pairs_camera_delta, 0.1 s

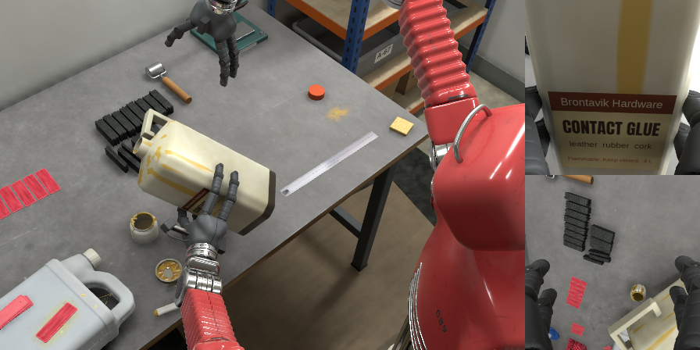R -132 -255 1352, -31 55 77, 81 59 -9, 126, tips 18 -74 147, 18 74 147, -18 74 147, -18 -74 147. L -113 32 1296, 2 -76 64, 60 -51 -62, 121, tips 18 68 147, 18 -69 147, -18 -68 147, -18 68 147. Camera 1206, 4 -64 -77

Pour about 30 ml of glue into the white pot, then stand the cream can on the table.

R: position x=-31 y=+7 z=-6 rotation rx=+2.6 ry=-7.5 rz=-5.4 | L: position x=+2 y=+11 z=+0 rotation rx=+0.3 ry=+7.6 rz=-5.0 grip=-15 thumb thumb_x=+0 thumb_y=-29 thumb_z=+3 index index_x=+0 index_y=+48 index_z=+1 middle middle_x=+0 middle_y=+48 middle_z=+2 ring ring_x=+0 ring_y=-48 ring_z=+1
